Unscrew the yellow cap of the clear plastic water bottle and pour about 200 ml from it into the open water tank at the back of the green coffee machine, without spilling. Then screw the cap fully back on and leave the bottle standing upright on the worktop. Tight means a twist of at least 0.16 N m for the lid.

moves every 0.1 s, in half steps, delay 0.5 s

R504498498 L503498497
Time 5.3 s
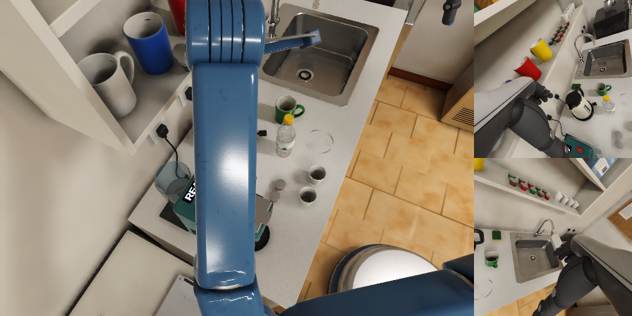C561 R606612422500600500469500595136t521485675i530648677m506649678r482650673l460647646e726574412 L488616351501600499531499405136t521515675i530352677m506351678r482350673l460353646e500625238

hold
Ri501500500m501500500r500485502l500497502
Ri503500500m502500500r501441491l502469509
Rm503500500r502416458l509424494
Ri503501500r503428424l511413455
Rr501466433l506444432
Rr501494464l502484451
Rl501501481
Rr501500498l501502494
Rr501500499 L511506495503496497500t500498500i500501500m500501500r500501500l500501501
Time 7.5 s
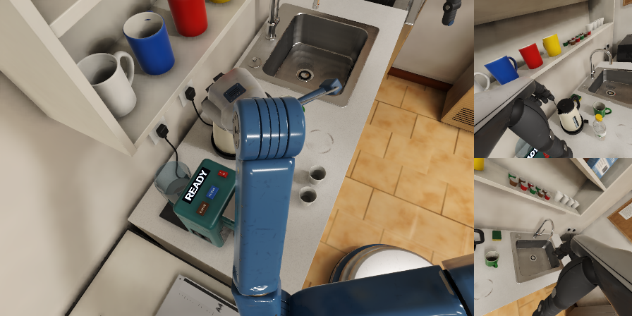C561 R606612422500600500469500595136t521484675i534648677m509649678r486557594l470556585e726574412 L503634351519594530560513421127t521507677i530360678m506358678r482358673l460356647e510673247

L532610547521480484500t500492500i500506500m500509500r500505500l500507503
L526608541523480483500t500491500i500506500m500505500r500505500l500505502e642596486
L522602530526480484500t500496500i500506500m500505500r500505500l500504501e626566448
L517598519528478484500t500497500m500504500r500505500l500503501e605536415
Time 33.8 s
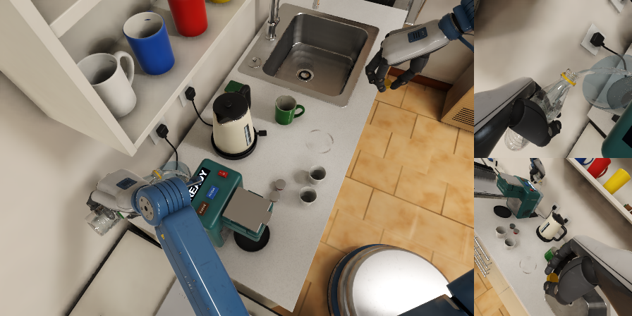C561 R600669406501600504401501512017t521543676i533576677m507586677r485561580l469560572e736579414 L413687314462590481573517434000t522451673i532425678m506434674r483429671l462409655e517665216

hold
hold
L504496498501500497500
L506502498506500493500
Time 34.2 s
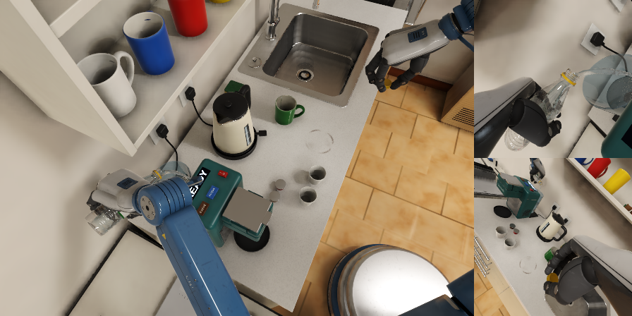C561 R600669406501600504401501512017t521543676i533576677m507586677r485561580l469560572e736579414 L413687314461590481573518434000t522451673i532425678m506434674r483429671l462409655e517665216

Rt500529490i498493497m500478488 L506510499513500490500
L507518501520500485500
L505520502524500479500
L506520504525500478500e505518507
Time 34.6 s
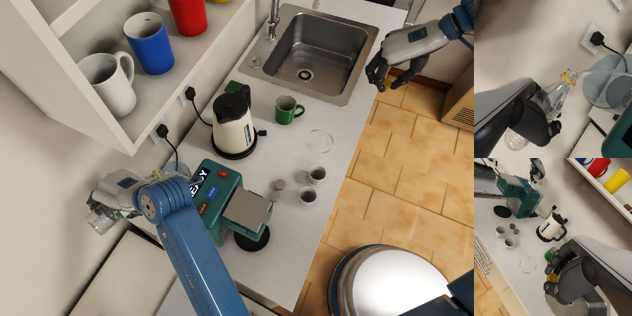C561 R600669406501600504401501512017t521543676i533576677m507586677r485561580l469560572e736579414 L413687314460590480573517434000t522451673i532425678m506434674r483429671l462409655e517665216

L509520505527500477500e507520506
L511516504527500477500e508522508
L511512504525500478500e505520511
L511508506525500478500
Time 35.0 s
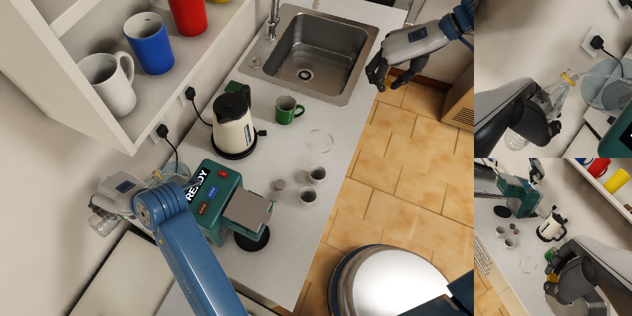C561 R600669406501600504401501512017t521542676i533576676m508586677r485561580l469560572e736579414 L414691315469595490574517435000t522451673i532425678m506434674r483429671l462409655e518669216

L509498505525500478500
L502476499525500478500
L498462490524500479500
L497458488519500483500
